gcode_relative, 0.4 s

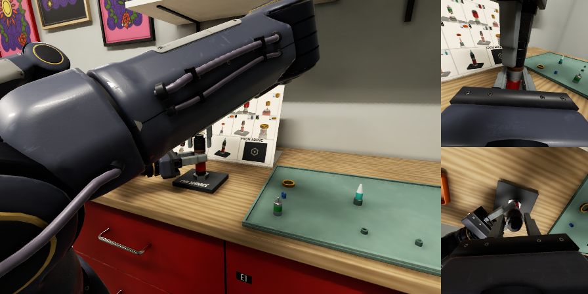R 543 -99 122, 0 0 -100, 36 -93 0, 42. L 543 -99 82, 73 -68 -1, -68 -73 0, 29. Base. Camera 16 -403 288, 87 40 -29, 41 -91 -3

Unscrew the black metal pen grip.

T1 G91 G1 X-0.2 Y-0.4 Z0.1 A0.0 B0.2 C-39.9 S42.3
T2 G91 G1 X0.0 Y0.0 Z0.0 A0.0 B0.0 C0.0 S0.4
